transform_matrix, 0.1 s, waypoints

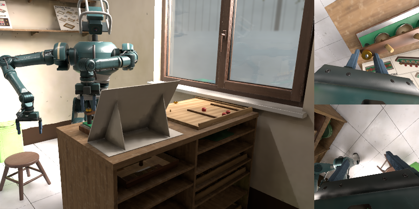R 281 -380 683, 0 0 -100, 0 -100 0, 110. L 592 1 905, 2 0 -100, 1 100 0, 42. Base. Camera 1866 144 1244, -96 14 -25, 15 99 2
right matrix: 1.000 -0.001 0.000 0.281 -0.001 -1.000 0.000 -0.380 0.000 0.000 -1.000 0.683; gripper: 0.110
left matrix: -1.000 0.007 0.017 0.592 0.007 1.000 -0.004 0.001 -0.017 -0.003 -1.000 0.905; gripper: 0.042
base: 0.000 0.000 0.000

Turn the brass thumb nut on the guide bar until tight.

right matrix: 1.000 -0.001 0.000 0.281 -0.001 -1.000 0.000 -0.381 0.000 0.000 -1.000 0.684
left matrix: -0.879 -0.476 0.014 0.591 -0.476 0.879 0.001 0.002 -0.013 -0.006 -1.000 0.905
base: 0.000 0.000 0.001
